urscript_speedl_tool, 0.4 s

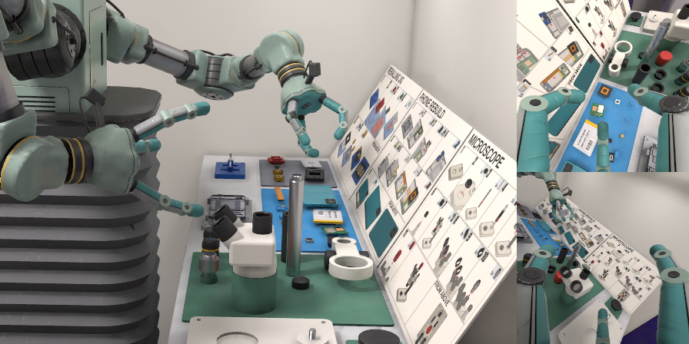R -99 284 1179, 80 7 59, 59 -3 -80, 142, tips 0 -82 147, 71 41 147, -71 41 147. L 133 365 1647, 33 69 -64, -67 -30 -67, 65, tips 0 49 147, 32 -18 139, -32 -18 139. Base. Camera 1313, 1 25 97, 100 -3 0

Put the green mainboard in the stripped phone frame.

speedl(in_tool([0.000, 0.000, 0.000, 0.00, 0.00, 0.00]), a=5) # right
rq_move(0) # right
set_thumb([0.000, 0.000, 0.000]) # right
set_index([0.000, 0.000, 0.000]) # right
set_middle([0.000, 0.000, 0.000]) # right
speedl(in_tool([-0.034, -0.035, 0.080, 0.34, -0.49, -0.25]), a=5) # left
rq_move(181) # left
set_thumb([0.000, -0.040, -0.033]) # left
set_index([-0.014, 0.008, -0.005]) # left
set_middle([0.013, 0.008, -0.005]) # left
set_base([0.000, 0.000, 0.000])
